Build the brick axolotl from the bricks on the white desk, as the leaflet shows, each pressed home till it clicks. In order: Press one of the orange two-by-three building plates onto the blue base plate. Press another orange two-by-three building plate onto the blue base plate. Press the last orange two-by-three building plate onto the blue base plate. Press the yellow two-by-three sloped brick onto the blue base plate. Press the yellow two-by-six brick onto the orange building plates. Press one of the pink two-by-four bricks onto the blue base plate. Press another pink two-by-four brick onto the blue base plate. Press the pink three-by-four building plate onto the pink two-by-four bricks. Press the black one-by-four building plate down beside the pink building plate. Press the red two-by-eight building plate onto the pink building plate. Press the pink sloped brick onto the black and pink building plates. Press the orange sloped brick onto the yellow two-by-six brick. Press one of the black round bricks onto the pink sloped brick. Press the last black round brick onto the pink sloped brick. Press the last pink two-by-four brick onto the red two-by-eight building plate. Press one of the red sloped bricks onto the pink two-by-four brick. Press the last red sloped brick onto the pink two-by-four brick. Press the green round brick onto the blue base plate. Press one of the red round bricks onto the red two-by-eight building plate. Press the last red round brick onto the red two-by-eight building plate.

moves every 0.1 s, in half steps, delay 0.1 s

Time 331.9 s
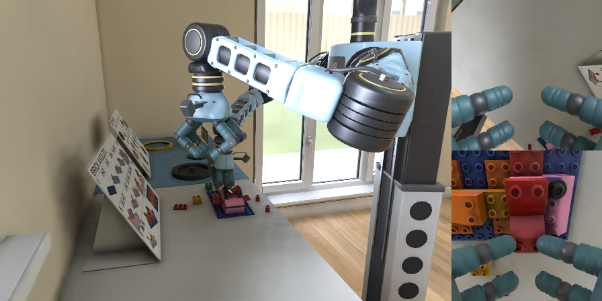C516 R499606517490600498523500403017t519483611i519516612m481515609r481485609e540529581 L496546408500600500409500541022t519519609i519481609m481481609r481519609e555517367

R504480500t500492498i500509498m500509500r500490500
R502482500i500508497m500509500r500491500
hold
Ri500502499
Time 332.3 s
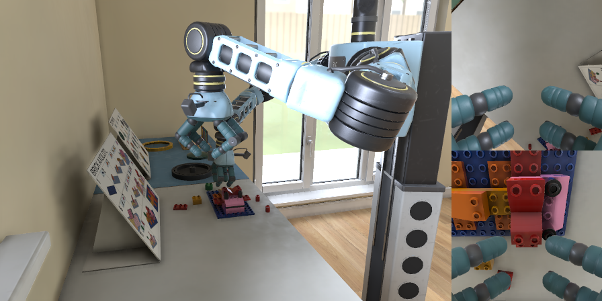C516 R499603517490599498523500403032t519476610i519524610m481524609r481476610e540528582 L496546408499600500409500541022t519519609i519481609m481481609r481519609e555517367

hold
R502498502
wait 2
Rt500498502i500502502m500502502r500498502
Rt500489512i500510512m500510512r500490512
Rt500476519i500526520m500525520r500475520
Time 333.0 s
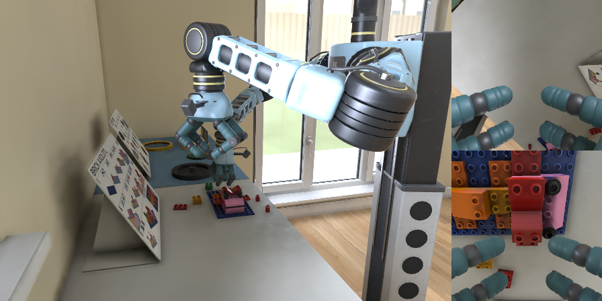C516 R499603517490599498523500403039t519472613i519527613m481527613r481473613e540528582 L496546408500600500409500541022t519519609i519481609m481481609r481519609e555517367

Rt500468518i500535519m500535519r500465519
Rt500470510i500530511m500530511r500470511
Rt500482503i500516504m500517504r500483504
Rt500492500i500509500m500509500r500491500
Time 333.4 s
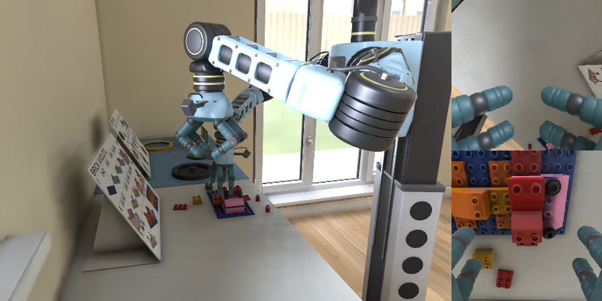C516 R499603517490599498523500403110t519436631i519562631m481562631r481438632e540528582 L496546408499600500409500541022t519519609i519481609m481481609r481519609e555517367

hold
hold
R503480508500496500500t500512500i500488500m500488500r500511500
R502462516500490502500i500488500m500488500
